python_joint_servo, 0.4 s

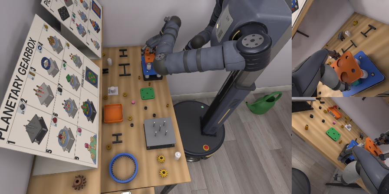R joints -9 26 -56 135 -17 -80 39, 271 -39 872, 0 0 -100, 94 35 0, 40, tips 15 19 124, 24 74 125, 6 74 125, -10 40 66, -22 40 59. L joints 63 -5 -94 95 30 -111 104, 420 -97 944, -2 14 -99, -98 -21 -1, 86, tips 14 3 124, 24 -99 125, 7 -99 125, -10 -43 56, -22 -41 51. Torso joints 788. Base. Camera 399 740 1710, 3 -56 -83, -99 -10 3
right.servo_j([-0.157, 0.447, -0.975, 2.361, -0.297, -1.400, 0.688])
right.gripper.move(0.040)
right.move_thumb(0.015, 0.019, 0.124)
right.move_index(0.024, 0.074, 0.125)
right.move_middle(0.006, 0.074, 0.125)
right.move_ring(-0.010, 0.040, 0.066)
right.move_little(-0.022, 0.040, 0.059)
left.servo_j([1.108, -0.092, -1.640, 1.664, 0.525, -1.942, 1.818])
left.gripper.move(0.086)
left.move_thumb(0.014, 0.003, 0.124)
left.move_index(0.024, -0.099, 0.125)
left.move_middle(0.007, -0.099, 0.125)
left.move_ring(-0.010, -0.043, 0.056)
left.move_little(-0.022, -0.041, 0.051)
torso.move(0.788)
base.move(0.000, 0.000, 0.000)

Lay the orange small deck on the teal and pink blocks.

left.servo_j([1.085, -0.098, -1.664, 1.642, 0.504, -1.937, 1.832])
left.gripper.move(0.072)
left.move_thumb(0.016, -0.024, 0.125)
left.move_index(0.023, -0.085, 0.126)
left.move_middle(0.006, -0.086, 0.125)
left.move_little(-0.021, -0.040, 0.052)
